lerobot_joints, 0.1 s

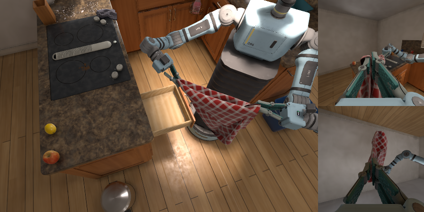R joints 42 48 79 111 -91 -54, 476 -283 1289, 35 88 -31, -93 37 0, 3. L joints 55 9 84 93 -81 139, 513 42 1400, 19 -98 6, -98 -19 0, 3. Torso joints 503. Camera 923 -159 1970, -39 -20 -90, -45 89 0
{"right_j1.pos": 42.0, "right_j2.pos": 48.2, "right_j3.pos": 78.7, "right_j4.pos": 110.6, "right_j5.pos": -90.7, "right_j6.pos": -54.4, "right_grip.pos": 3, "left_j1.pos": 54.6, "left_j2.pos": 9.3, "left_j3.pos": 84.2, "left_j4.pos": 93.2, "left_j5.pos": -81.4, "left_j6.pos": 138.7, "left_grip.pos": 3, "t1.pos": 502.6}

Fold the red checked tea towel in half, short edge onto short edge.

{"right_j1.pos": 40.2, "right_j2.pos": 47.7, "right_j3.pos": 79.0, "right_j4.pos": 111.6, "right_j5.pos": -89.0, "right_j6.pos": -55.6, "right_grip.pos": 5, "left_j1.pos": 56.7, "left_j2.pos": 8.8, "left_j3.pos": 83.5, "left_j4.pos": 93.5, "left_j5.pos": -81.0, "left_j6.pos": 140.2, "left_grip.pos": 0, "t1.pos": 502.7}
